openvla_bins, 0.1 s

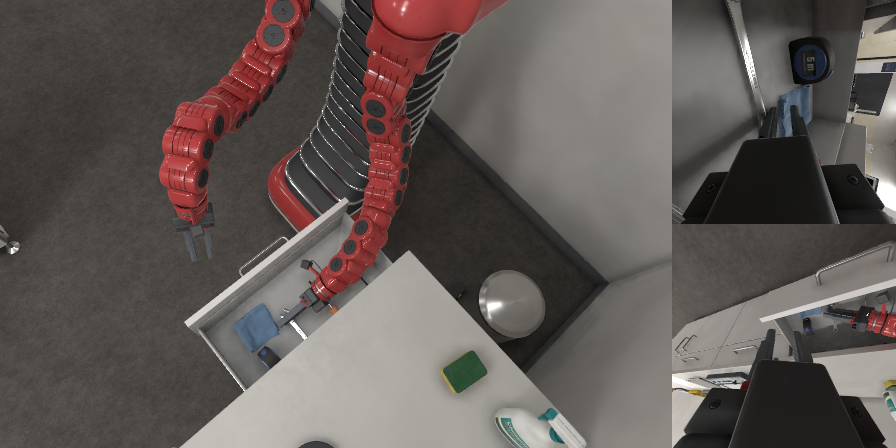R -306 69 1121, -5 71 70, 96 -15 22, 25. L -143 269 1352, -72 64 27, -35 0 -94, 18. Camera 1395, 9 -35 -93

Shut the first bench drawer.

128 128 128 128 128 128 79 129 125 123 130 130 127 112
